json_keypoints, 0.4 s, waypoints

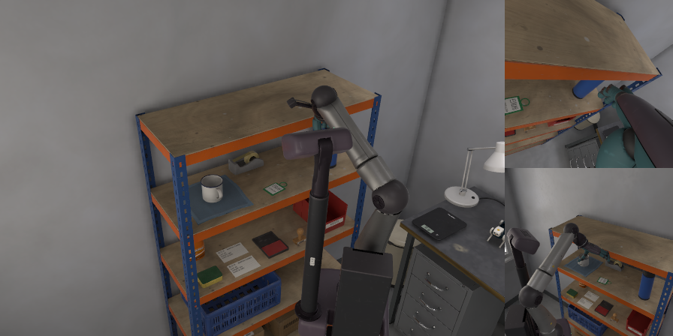R 321 197 652, 0 0 -100, 100 0 0, 96, tips 15 -36 107, 21 129 108, 4 129 109, -13 129 106, -31 124 85. Camera -1062 102 1429, 81 19 -55, 23 -97 0
{"arm": {"points": [321.4, 196.8, 772.0, 263.3, 196.5, 652.0, 379.3, 196.6, 651.9], "thumb": [15.1, -36.1, 107.3], "index": [21.1, 129.4, 107.5], "middle": [3.8, 129.4, 109.1], "ring": [-12.7, 129.0, 106.0], "little": [-30.5, 123.7, 85.1]}}

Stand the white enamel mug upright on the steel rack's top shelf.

{"arm": {"points": [309.3, 205.2, 758.0, 252.9, 213.4, 637.5, 368.8, 210.4, 638.8], "thumb": [14.9, -27.7, 113.4], "index": [21.1, 125.4, 110.4], "middle": [3.8, 127.3, 110.7], "ring": [-12.7, 123.3, 110.5], "little": [-28.5, 118.7, 90.1]}}
